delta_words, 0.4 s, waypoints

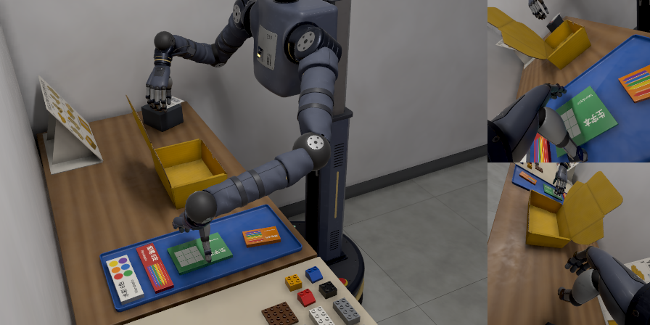R -313 779 1697, 0 100 0, -20 0 -98, 40, tips 15 19 124, 21 74 126, 4 74 126, -12 75 121, -27 77 109. L -159 890 1068, -1 100 2, 40 2 -92, 96, tips 15 21 118, 21 -114 119, 4 -115 120, -12 -115 117, -28 -112 97. Base. Camera 1733, -3 52 85, 100 5 0

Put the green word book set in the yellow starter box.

R right 0 open 1t500500500m500501500r500500500l500500500 L left 1 down 28 tipaway 0t500500500i500500500m500500500r500500500l500500500 B500500500
